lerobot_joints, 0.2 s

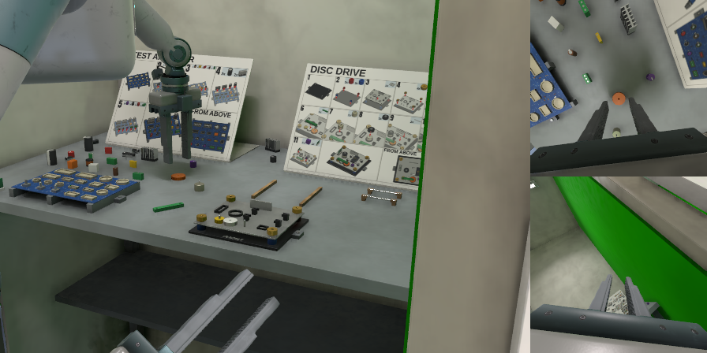R joints -39 37 -36 99 23 74 -148, 220 -214 170, 81 36 46, 59 -43 -69, 30. L joints 36 89 -83 88 91 -43 -63, 326 706 59, 0 0 -100, 88 47 0, 48. Torso joints 929. Base. Camera 23 -802 512, 32 89 -31, 94 -33 1
{"right_j1.pos": -39.4, "right_j2.pos": 36.8, "right_j3.pos": -36.1, "right_j4.pos": 99.0, "right_j5.pos": 23.4, "right_j6.pos": 74.1, "right_j7.pos": -148.3, "right_grip.pos": 24, "left_j1.pos": 35.9, "left_j2.pos": 89.0, "left_j3.pos": -82.8, "left_j4.pos": 88.1, "left_j5.pos": 90.9, "left_j6.pos": -43.3, "left_j7.pos": -63.5, "left_grip.pos": 37, "t1.pos": 928.7, "forward.pos": 0.0, "left.pos": 0.0, "turn_left.pos": 0.0}

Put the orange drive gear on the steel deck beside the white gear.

{"right_j1.pos": -39.4, "right_j2.pos": 36.8, "right_j3.pos": -36.1, "right_j4.pos": 99.1, "right_j5.pos": 23.4, "right_j6.pos": 74.1, "right_j7.pos": -148.3, "right_grip.pos": 24, "left_j1.pos": 34.7, "left_j2.pos": 87.1, "left_j3.pos": -83.6, "left_j4.pos": 86.2, "left_j5.pos": 91.1, "left_j6.pos": -40.9, "left_j7.pos": -64.2, "left_grip.pos": 37, "t1.pos": 928.6, "forward.pos": -0.1, "left.pos": 0.1, "turn_left.pos": 0.0}
